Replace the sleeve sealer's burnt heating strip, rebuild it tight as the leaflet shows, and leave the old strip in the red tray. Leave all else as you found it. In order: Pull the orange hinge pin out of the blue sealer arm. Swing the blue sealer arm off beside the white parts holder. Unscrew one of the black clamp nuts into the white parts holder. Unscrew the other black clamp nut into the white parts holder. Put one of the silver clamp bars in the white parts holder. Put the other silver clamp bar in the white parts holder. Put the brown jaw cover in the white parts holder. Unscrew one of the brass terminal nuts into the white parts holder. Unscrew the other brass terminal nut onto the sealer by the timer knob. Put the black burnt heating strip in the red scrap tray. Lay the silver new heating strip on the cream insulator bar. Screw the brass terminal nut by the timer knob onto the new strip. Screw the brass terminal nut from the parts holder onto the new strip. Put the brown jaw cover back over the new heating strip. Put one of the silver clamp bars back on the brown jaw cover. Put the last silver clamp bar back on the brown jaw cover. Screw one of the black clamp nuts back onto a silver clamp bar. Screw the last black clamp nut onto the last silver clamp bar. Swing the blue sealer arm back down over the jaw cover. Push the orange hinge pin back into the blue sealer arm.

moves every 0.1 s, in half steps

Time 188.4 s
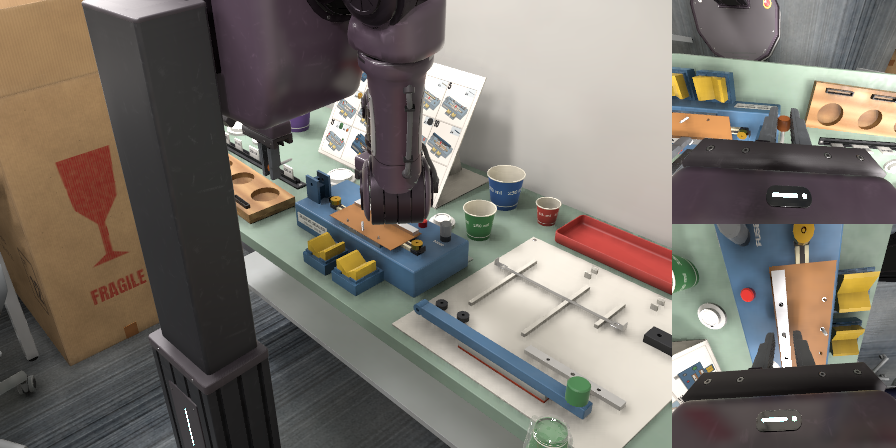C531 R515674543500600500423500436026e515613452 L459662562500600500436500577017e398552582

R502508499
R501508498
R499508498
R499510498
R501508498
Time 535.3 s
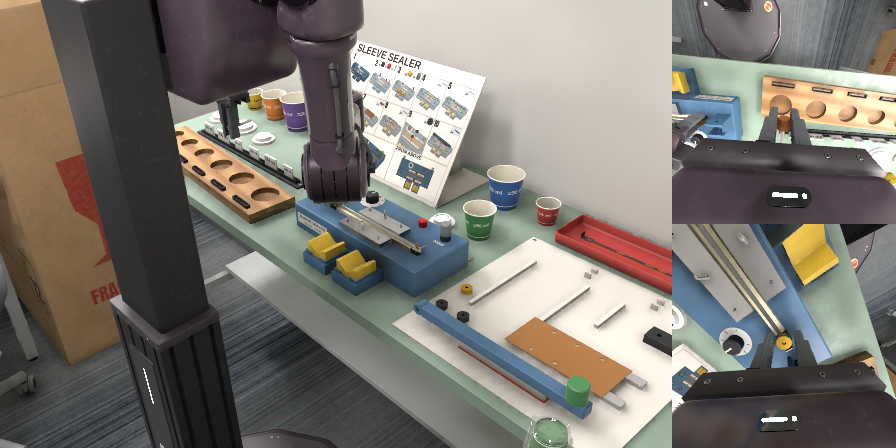C531 R491677560501600500402501480029e495614471 L437648586500600500436500577017e372547603

R504500499500412500500
R504498501501408502500
R504500501501408502500
R502498501500406500500
R502498499500416500500
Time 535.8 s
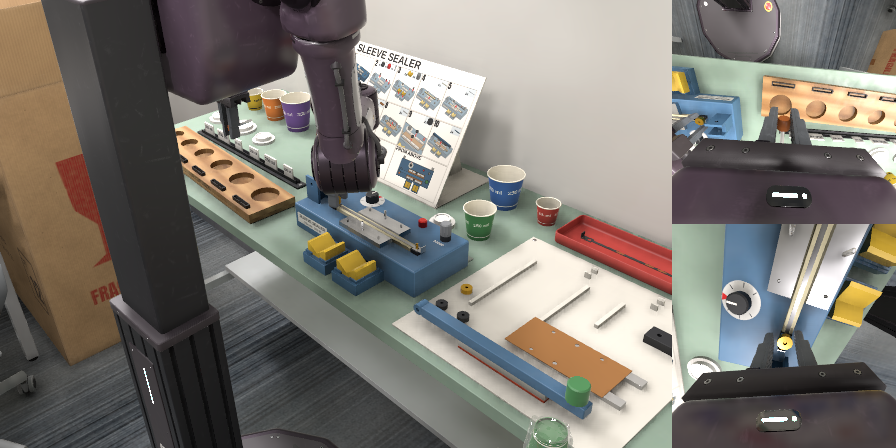C531 R492677561500600500461500408029e498613475 L437648586500600500436500577017e372547603

R502498499500432500500e521490527
R499498498500456500500
R499498498500480500500
hold
hold
R499498498500502500471
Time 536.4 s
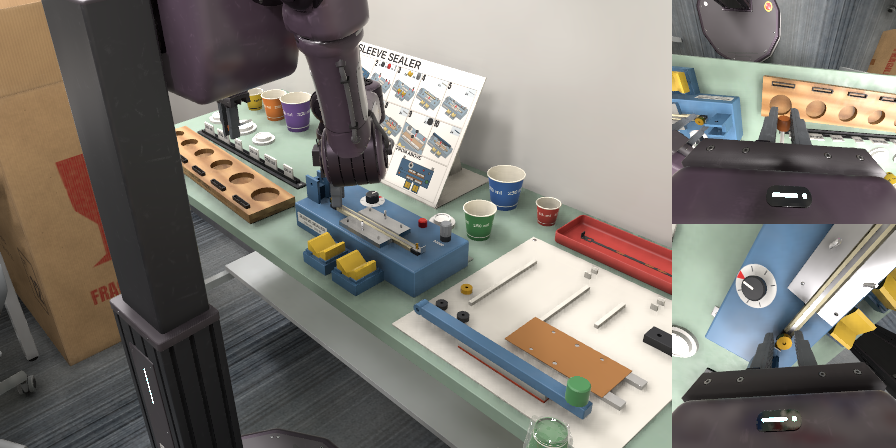C531 R492677561500600500488500401029e501611479 L437648586500600500436500577017e372546603

hold
hold
hold
hold
hold
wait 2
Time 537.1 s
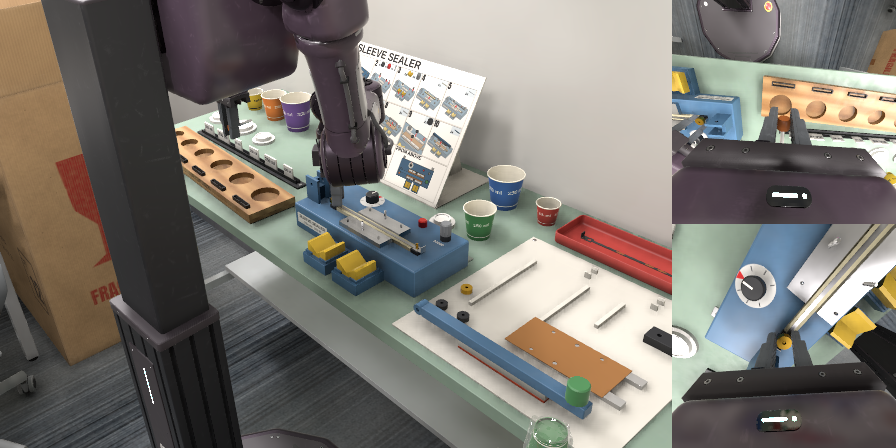C531 R492677561500600500487500401021e501611479 L437648586500600500436500577017e372546603

R501498498500520500500
R499498496500540500500
R499498496502558499500
R499498496502570499500
R499498496500574500500
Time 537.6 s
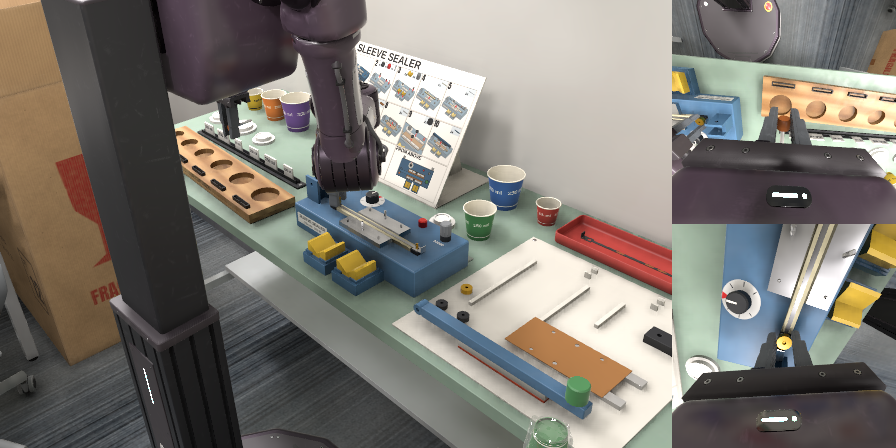C531 R492677560501600500448500414021e498613476 L437648586500600500436500577017e372546603

R499498496500574500500
R497498497502574499500
R497498497502574499500
R497498497502574501500
R497498497501572502500
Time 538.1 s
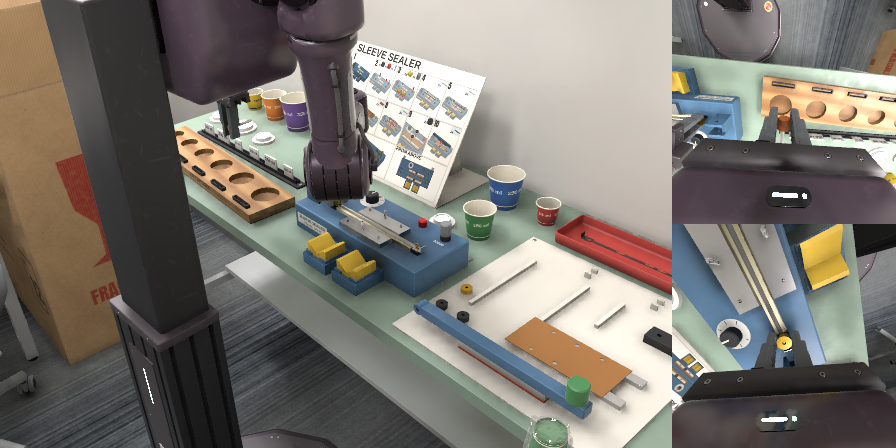C531 R491677560501600500405501470021e495613471 L437648586500600500436500577017e372546603

R497498497500562500500
R498498499500548500500
R498498499500526500500
hold
hold
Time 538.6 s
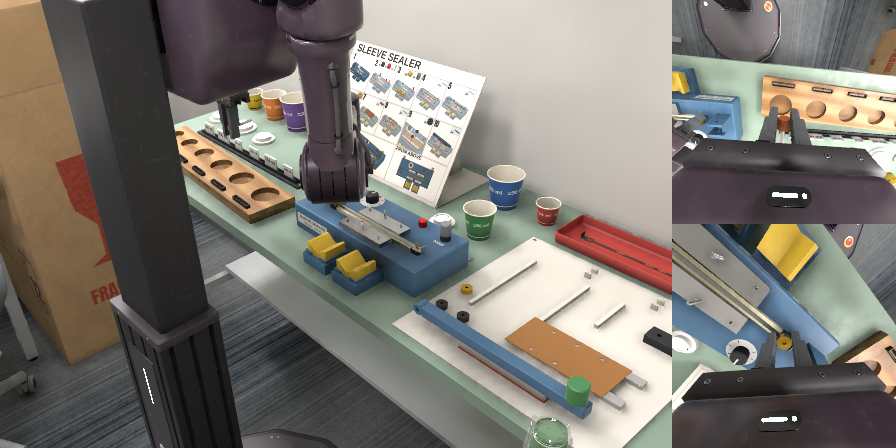C531 R491677560501600499400501506021e494614470 L437648586500600500436500577017e372546603

R499498498502500499514
R499498498502500499508
hold
hold
hold
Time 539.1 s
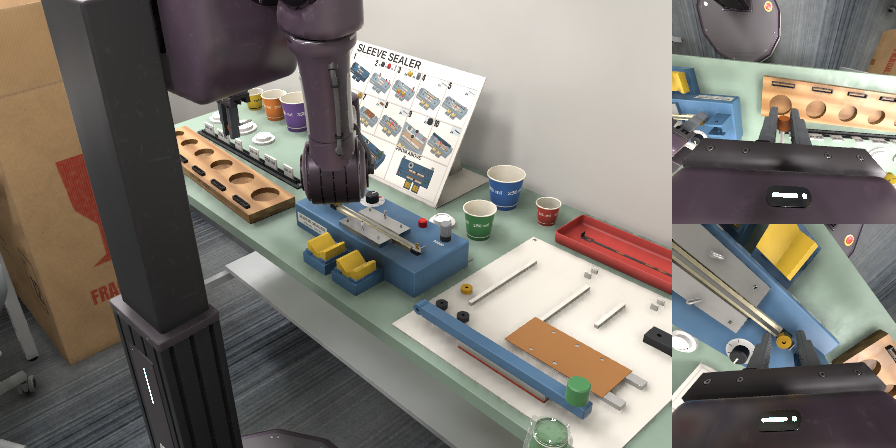C531 R491677560501600500400501506035e494614470 L437648586500600500436500577017e372546603

hold
hold
hold
R501498498500476500500
R503498497500450500500
R503498497500428500500
